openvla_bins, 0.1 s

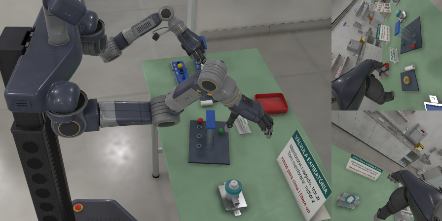R 240 54 1415, 1 75 66, 100 1 -2, 96, tips 15 -12 123, 21 106 124, 4 106 125, -13 107 122, -28 104 102. L 131 -219 2058, 36 60 72, -57 -47 68, 46, tips 15 -16 124, 23 -77 125, 6 -77 126, -10 -40 66, -22 -40 59. Base. Camera 2204, 0 -75 -66

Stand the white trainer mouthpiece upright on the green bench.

128 128 128 128 128 128 255 128 128 128 128 128 128 128 128 128 128 128 128 128 128 128 133 140 123 133 140 129 123 128 128 128 128 128 128 128 128 128 128 128 128 128 128 128 128 128 128
